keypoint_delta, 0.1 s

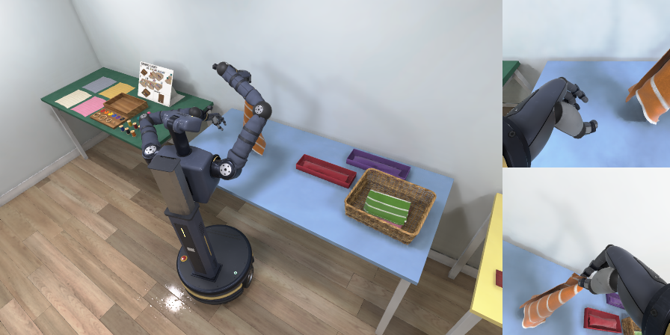R -124 864 1591, 15 98 15, 68 -21 70, 0, tips 15 38 126, 17 51 126, 6 45 63, -11 43 56, -22 42 51. L -304 1161 1641, 52 83 -18, -28 -4 -96, 26, tips 15 -19 124, 15 -75 125, 6 -44 74, -10 -40 66, -21 -39 60. Base. Camera 1336, -7 69 72, 99 10 0

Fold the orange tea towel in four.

R501500504501500498504500495t501515495i502487495m500500500r500500500l501499500 L505503497510494498505497508t499501500i499500500m500501500r500500500l500500500 B500500500
